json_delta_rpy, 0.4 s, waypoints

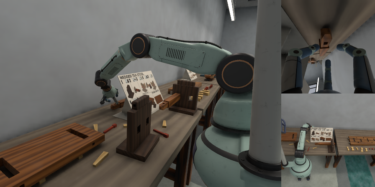R 696 -234 73, 22 -68 -70, 86 -21 47, 54, tips 0 -35 147, 31 17 146, -31 17 147. Base. Camera -21 584 399, 51 -83 -25, -85 -53 4

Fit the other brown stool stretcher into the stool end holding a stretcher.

{"arm": {"position": {"x": -1.2, "y": -1.9, "z": -35.0}, "rotation": {"roll": -0.1, "pitch": 0.0, "yaw": 0.3}, "thumb": {"thumb_x": 0.0, "thumb_y": 0.4, "thumb_z": 0.0}, "index": {"index_x": -0.4, "index_y": 0.0, "index_z": -0.1}, "middle": {"middle_x": 0.4, "middle_y": 0.0, "middle_z": -0.1}}}
